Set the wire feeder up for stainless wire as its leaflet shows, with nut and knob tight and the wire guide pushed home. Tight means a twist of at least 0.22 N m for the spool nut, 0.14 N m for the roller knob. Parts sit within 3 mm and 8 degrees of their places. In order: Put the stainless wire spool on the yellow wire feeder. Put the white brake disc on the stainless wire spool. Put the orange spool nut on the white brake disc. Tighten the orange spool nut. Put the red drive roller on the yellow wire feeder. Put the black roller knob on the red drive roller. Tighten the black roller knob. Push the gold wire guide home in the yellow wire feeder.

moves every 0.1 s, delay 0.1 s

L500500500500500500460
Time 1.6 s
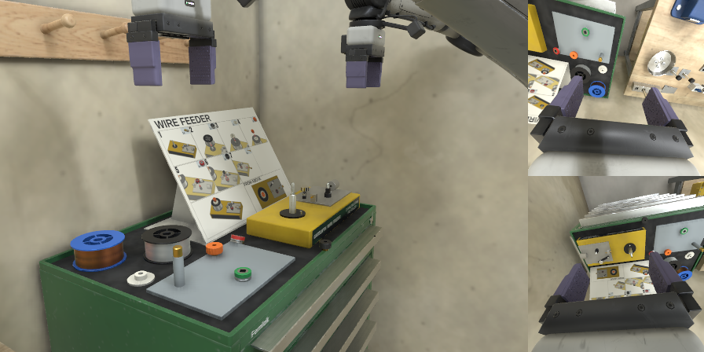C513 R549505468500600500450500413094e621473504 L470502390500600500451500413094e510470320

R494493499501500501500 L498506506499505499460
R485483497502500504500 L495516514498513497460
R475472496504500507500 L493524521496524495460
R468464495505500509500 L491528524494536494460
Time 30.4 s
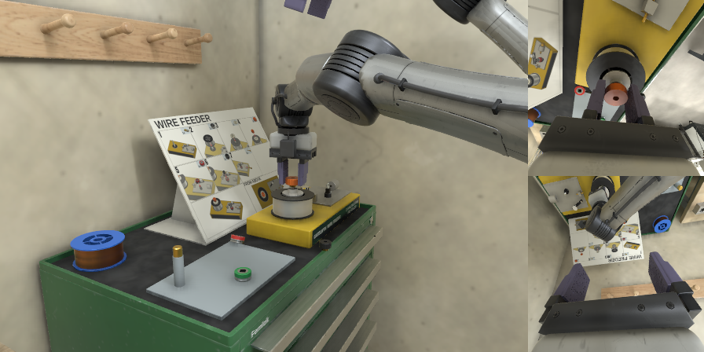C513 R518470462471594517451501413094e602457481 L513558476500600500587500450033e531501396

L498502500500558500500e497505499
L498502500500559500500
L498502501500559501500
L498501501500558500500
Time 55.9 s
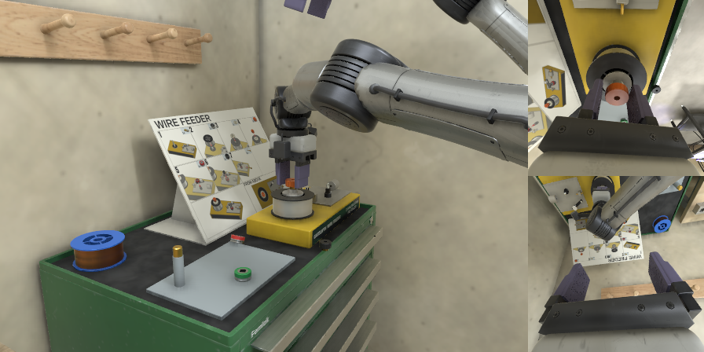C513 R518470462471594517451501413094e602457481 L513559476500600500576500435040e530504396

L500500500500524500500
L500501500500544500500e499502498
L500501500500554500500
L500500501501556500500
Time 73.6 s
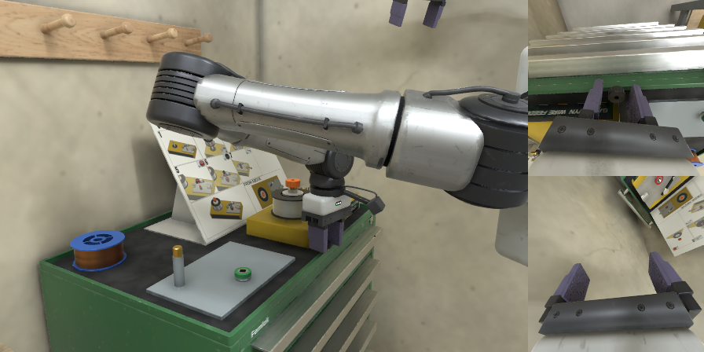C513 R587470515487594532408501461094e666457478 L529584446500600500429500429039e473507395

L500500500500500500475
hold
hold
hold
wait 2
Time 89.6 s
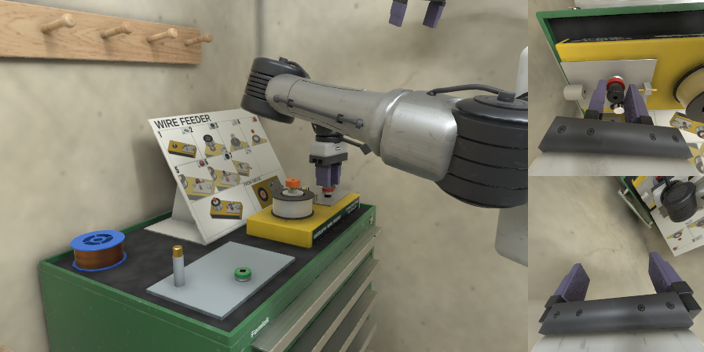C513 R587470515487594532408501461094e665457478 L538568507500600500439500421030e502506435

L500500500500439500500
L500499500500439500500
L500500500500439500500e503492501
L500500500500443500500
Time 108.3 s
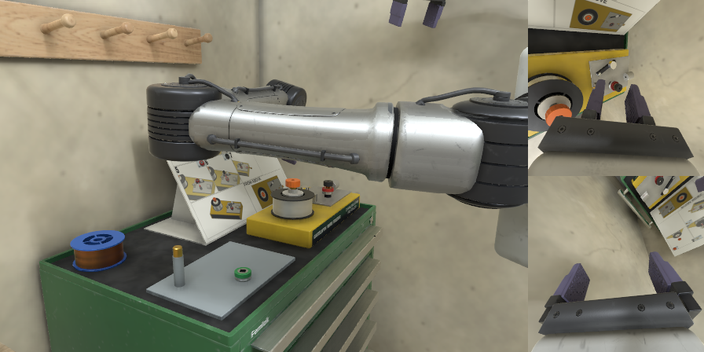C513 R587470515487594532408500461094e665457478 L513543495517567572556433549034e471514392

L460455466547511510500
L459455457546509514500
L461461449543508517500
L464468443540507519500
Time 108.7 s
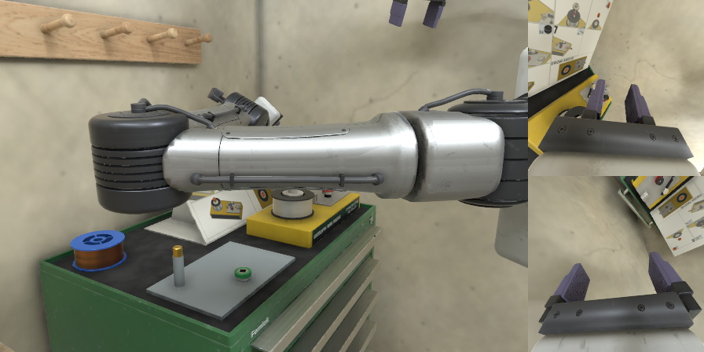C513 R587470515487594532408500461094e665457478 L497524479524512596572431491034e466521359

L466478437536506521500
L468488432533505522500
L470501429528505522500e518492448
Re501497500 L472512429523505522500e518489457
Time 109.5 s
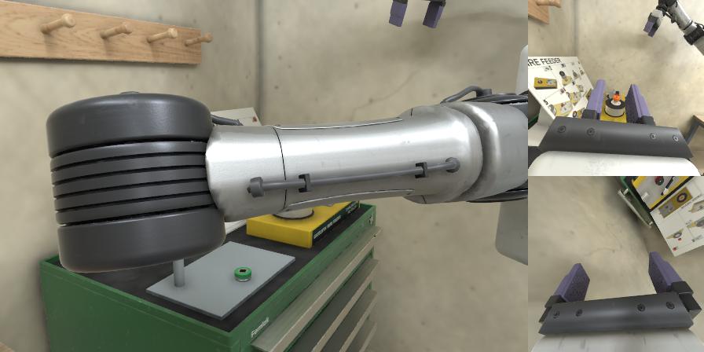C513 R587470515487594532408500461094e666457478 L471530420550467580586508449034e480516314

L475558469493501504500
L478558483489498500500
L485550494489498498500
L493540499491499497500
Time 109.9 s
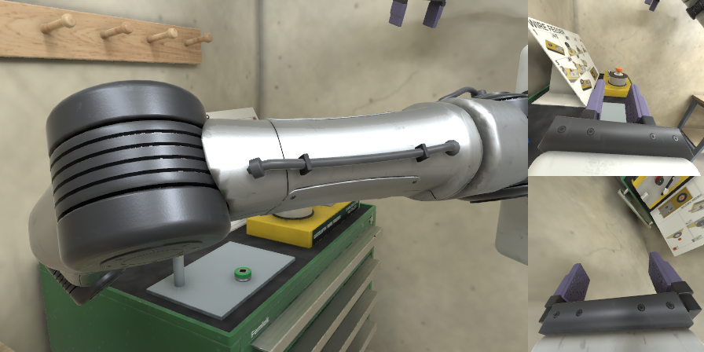C513 R587470515487594532408500461094e666457478 L463551411551477583586505449034e479516315

L497522501
L499509501
hold
hold
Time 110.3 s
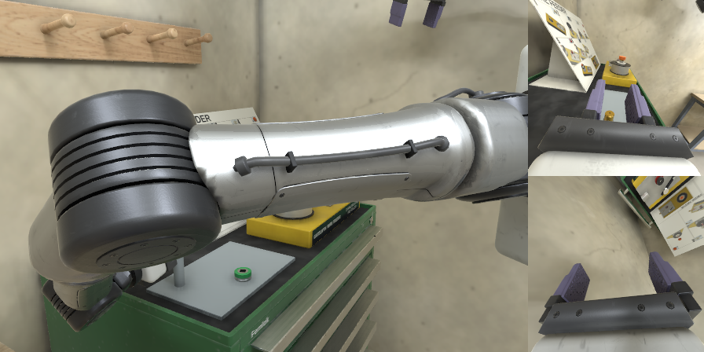C513 R587470515487594532408501461094e666457478 L462559411550480584586500449034e477518319

L500500500499500500500
hold
hold
L499508501
L498516502501500501500
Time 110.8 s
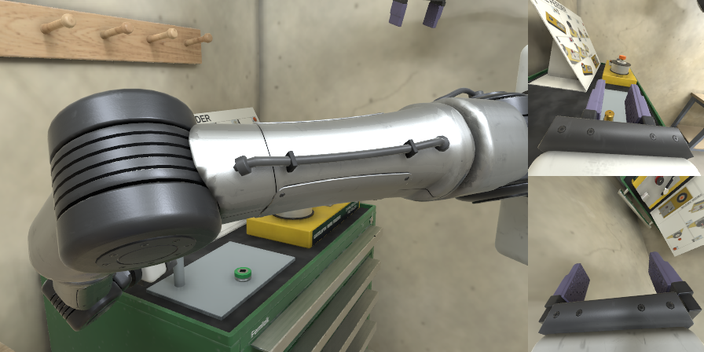C513 R587470515487594532408501461094e666457478 L462559411550481584586499449034e477518320

L499520503
L500518501
L500511500
hold
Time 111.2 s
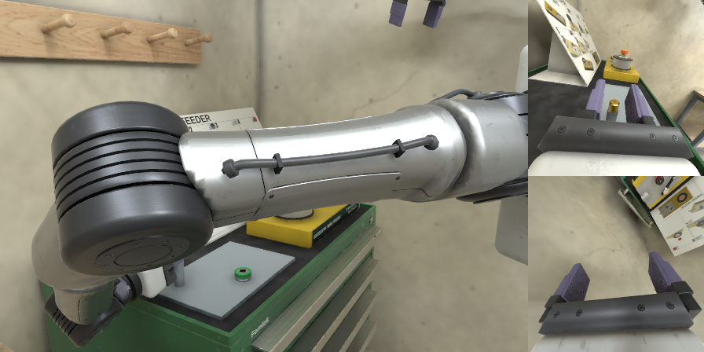C513 R587470515487594532408501461094e666457478 L462566411550481584586501449034e475521324

hold
hold
L501500500500500500466
hold
L500500500
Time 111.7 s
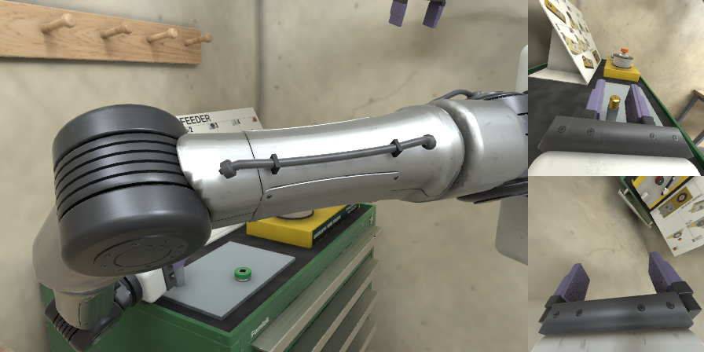C513 R587470515487594532408501461094e666457478 L462567411550481584586501449034e475521324

hold
hold
hold
hold
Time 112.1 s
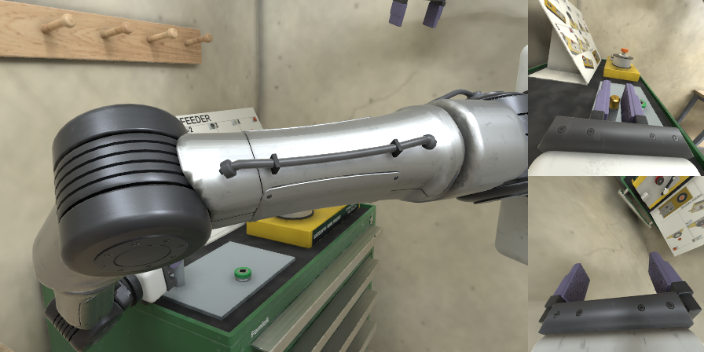C513 R587470515487594532408501461094e666457478 L462567411550481584586501449016e475521324

hold
hold
hold
L500489500
L500477500
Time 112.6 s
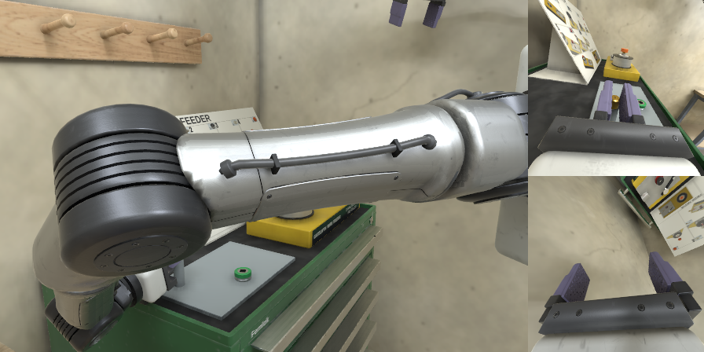C513 R587470515487594532408501461094e666457478 L462566411550481584586500449015e475521324

L500471499
L500471500
L502474503
L505477508499500501500
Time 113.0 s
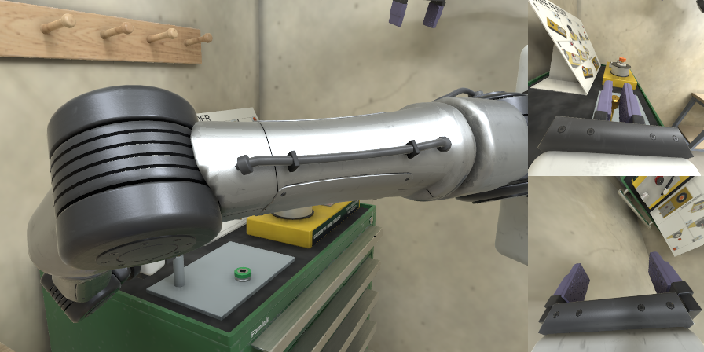C513 R587470515487594532408500461094e666457478 L462555412550481584586501449015e477517318

L514482519496500502500
L523487530493499505500
L530491539490499508500
L532493543487498510500
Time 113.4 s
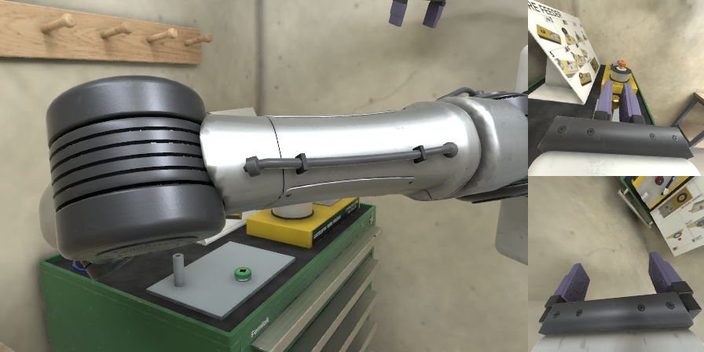C513 R587470515487594532408501461094e666457478 L471547424551493586586502449015e478515317

L532495543485498511500
L531496542485498511500
L528497538486499510500
L525497534488499509500
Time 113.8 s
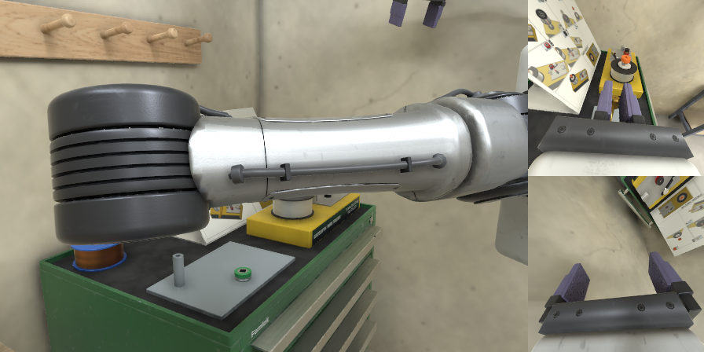C513 R587470515487594532408501461094e666457478 L484545441548519586587504450015e475516324

L523498531489498508500
L521498528490498507500
L520498526491499506500
L519498526491499507500
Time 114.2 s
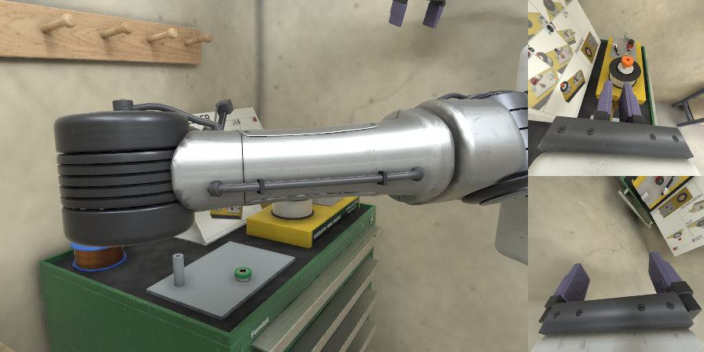C513 R587470515487594532408501461094e666457478 L492545452544534583587506451015e472519331

L522499530490499508500
L524499534488498509500
L526499537487498510500
L528498540486497511500
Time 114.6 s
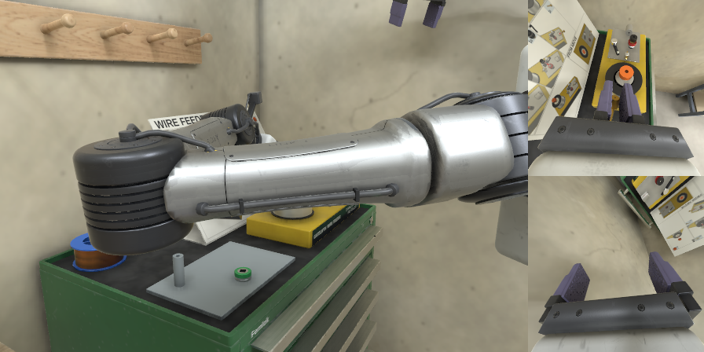C513 R587470515487594532408501461094e666457478 L503544467537554575587509451015e467528353

L530498542485497511500
L531499542485498511500
L531500541485498511500
L531500541485498511500e519489574
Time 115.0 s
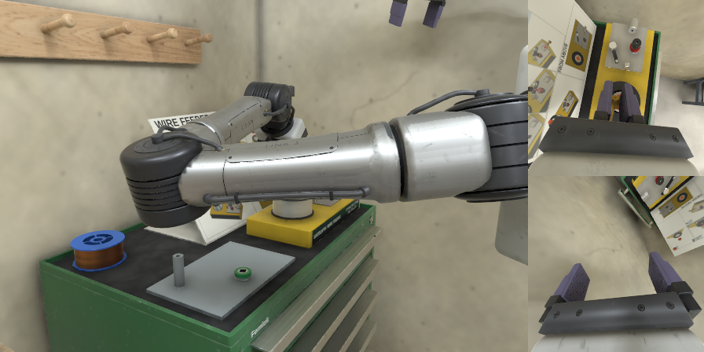C513 R587470515487594532408501461094e666457478 L516544485524575562587512452015e470530386

L531500541486498511500
L531500541485498512500
L532502541485498512500
L532503541485499511500
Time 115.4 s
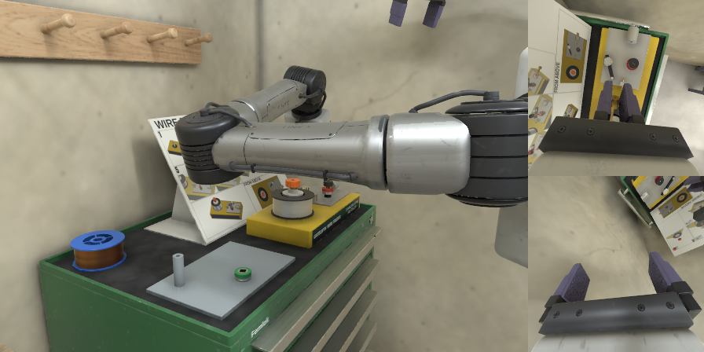C513 R587470514487594532408501461094e665457477 L527544501511588546586515451015e478525409

L531506541486499510500
L530508540488499509500
L525512533491499507500
L518515523495499504500
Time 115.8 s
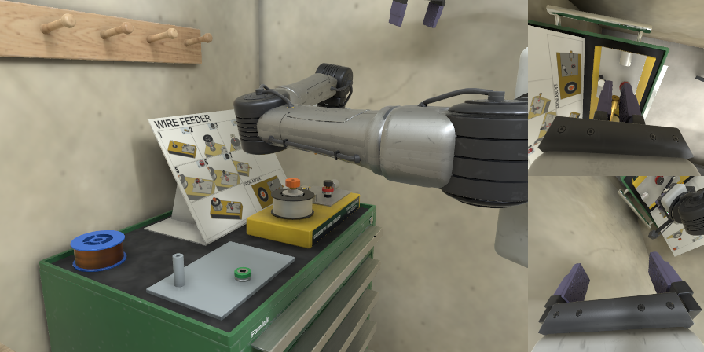C513 R587470515487594532408501461094e665457477 L541547520497596527585517450015e503518437

L509514513
hold
L500502501
L500500500500500500500
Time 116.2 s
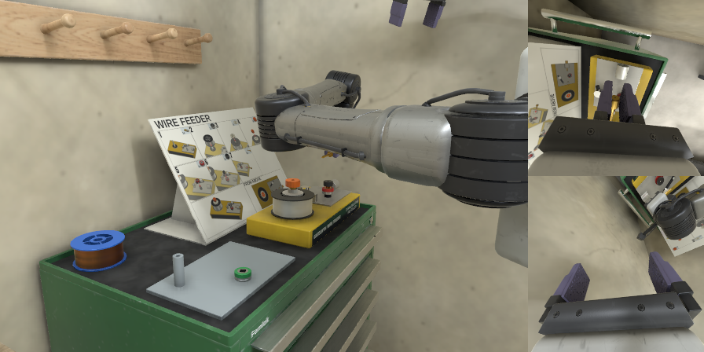C513 R587470515487594532408501461094e665457478 L543550523495597525585518450015e507519440

hold
hold
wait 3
L506505511501500499500
L513510523503500499500
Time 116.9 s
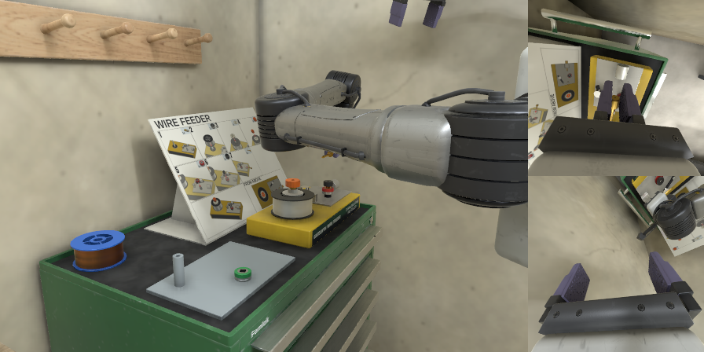C513 R587470515487594532408501461094e665457478 L543551523495597525585518450015e507519440

L521516533504501498500
L524519538505501497500
L524524539506500497500
L521525535506500497500
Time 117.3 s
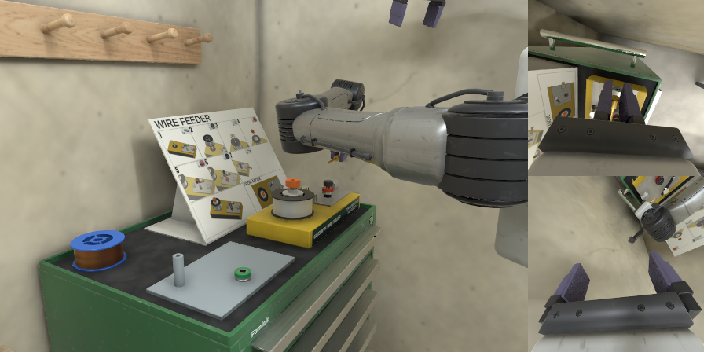C513 R587470515487594532408501461094e665457477 L550557535498596530585517450015e519522447

L513523521503500499500
L505521508499500501500
L499519501496500503500
L499516498495500504500
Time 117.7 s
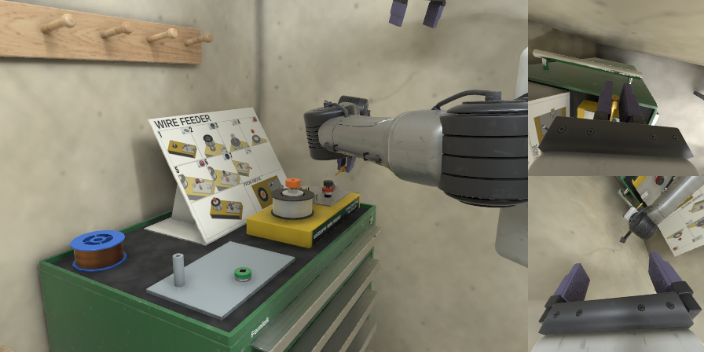C513 R587470515487594532408501461094e665457477 L556566545500594533585517451015e531526452

L499515497495500504500
L499513497495500503500
L499508498
hold
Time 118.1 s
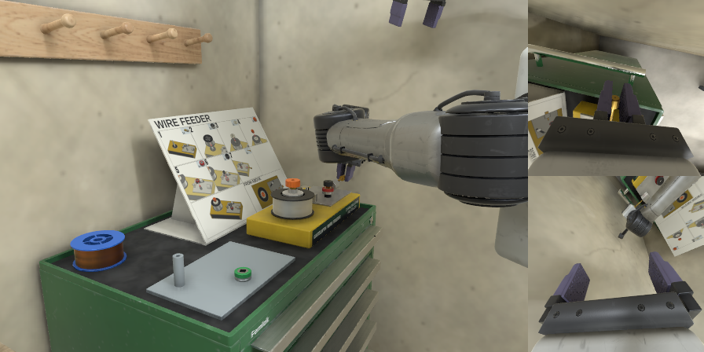C513 R587470515487594532408501461094e665457478 L556573544495596526584518449015e536528453

L500500500
hold
hold
L499500498
L497500496
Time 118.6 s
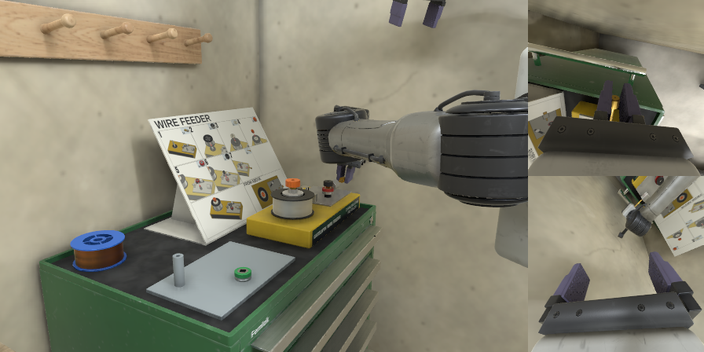C513 R587470515487594532408501461094e665457478 L556574544495597525584518449015e536529453

L496500495
L497500495
L498501497
hold
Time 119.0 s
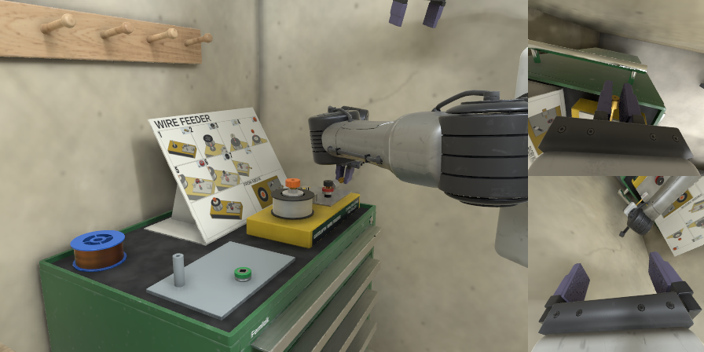C513 R587470515487594532408500461094e665457478 L554574542495597525584518449015e533529452

hold
hold
L495500493
L491500486
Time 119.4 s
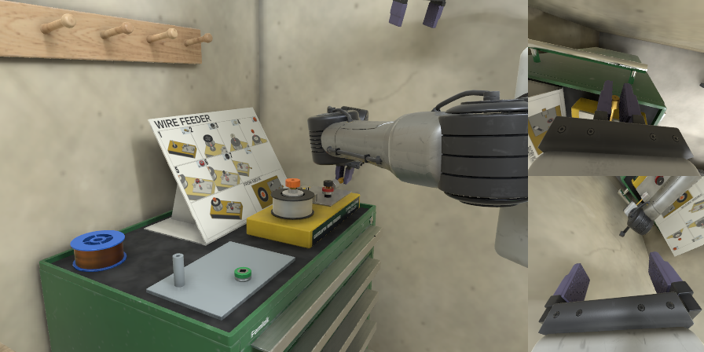C513 R587470515487594532408501461094e665457477 L554574542495597525584518449015e533529452

L488500482
L490500483
L491501485
L491501486
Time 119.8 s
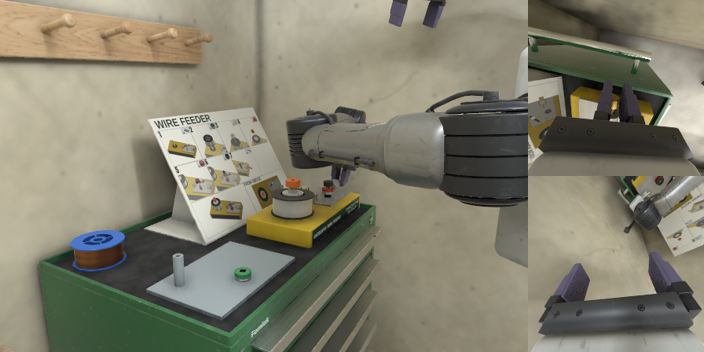C513 R587470515487594532408500461094e665457478 L550574535495597525584518449015e522530448

L494501491
hold
hold
hold
L498501498499500500515
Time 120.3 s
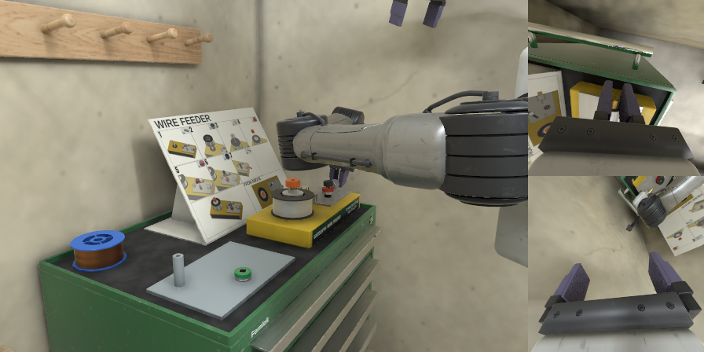C513 R588470515487594532408501461094e665457477 L549573532495596526584518449015e517530446

L499501499
hold
hold
hold
